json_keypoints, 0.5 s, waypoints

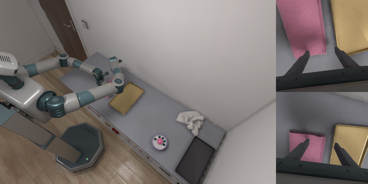R 695 -250 72, -3 -15 -99, -20 -97 16, 95. L 504 -203 73, -3 -15 -99, -20 -97 15, 94. Base. Camera -68 -885 1283, 49 27 -83, 47 -88 -1
{"right": {"points": [698.8, -231.5, 190.6, 706.7, -194.4, 63.1, 684.0, -305.4, 81.0]}, "left": {"points": [507.7, -185.5, 191.9, 491.9, -258.8, 82.1, 515.4, -148.1, 64.6]}, "base": [0.0, 0.0, 0.000]}

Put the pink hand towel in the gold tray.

{"right": {"points": [701.8, -203.5, 203.9, 713.8, -145.1, 84.0, 689.9, -261.3, 83.7]}, "left": {"points": [515.0, -162.1, 204.6, 502.1, -219.6, 84.5, 526.6, -103.7, 84.8]}, "base": [0.0, 0.1, 0.000]}
